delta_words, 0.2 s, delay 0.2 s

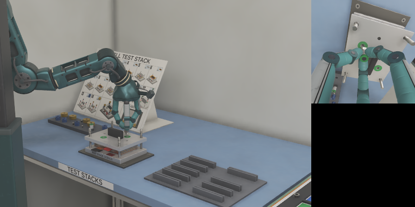R -97 543 1630, 0 100 0, -83 0 -56, 7, tips 0 -10 152, 11 6 151, -11 6 151. Base. Camera 641, 0 27 96, 100 0 0

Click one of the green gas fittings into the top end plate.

R right 2 down 4 away 2 tipnear 1 tipleft 1 open 25t500530479i466480470m534480469 B500500500
